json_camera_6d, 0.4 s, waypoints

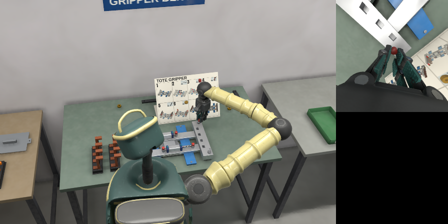R 209 35 2092, 0 72 69, -62 -54 57, 15. Base. Camera 1568, 2 -73 -68
{"arm": {"position": [0.209, 0.035, 2.092], "rotation": [-0.786, 0.427, -0.447, -0.618, -0.544, 0.568], "gripper": 0.015}, "base": [0.000, 0.000, 0.000]}

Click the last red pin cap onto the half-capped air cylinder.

{"arm": {"position": [0.068, 0.071, 2.049], "rotation": [-0.912, 0.273, -0.305, -0.409, -0.627, 0.663], "gripper": 0.008}, "base": [0.000, 0.000, 0.000]}
